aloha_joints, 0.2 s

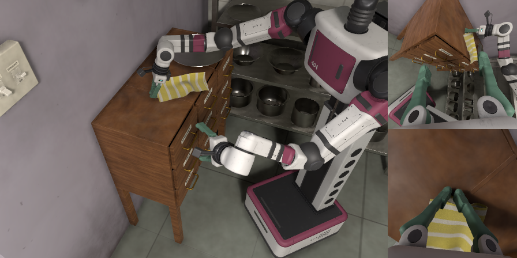R joints 46 40 38 -145 73 -8, 601 -411 911, 34 -6 -94, -17 -98 0, 6. L joints 40 2 88 61 -89 30, 548 -3 1008, 15 -87 -47, -12 -49 87, 100. Torso joints 797. Camera 813 620 1818, -24 -63 -74, -92 38 -3
[0.694, 0.035, 1.530, 1.059, -1.557, 0.525, 1.00, 0.806, 0.703, 0.670, -2.532, 1.267, -0.145, 0.06, 0.797]

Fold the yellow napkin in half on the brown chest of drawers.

[0.698, 0.034, 1.522, 1.058, -1.555, 0.523, 1.00, 0.811, 0.700, 0.649, -2.535, 1.254, -0.151, 0.08, 0.797]
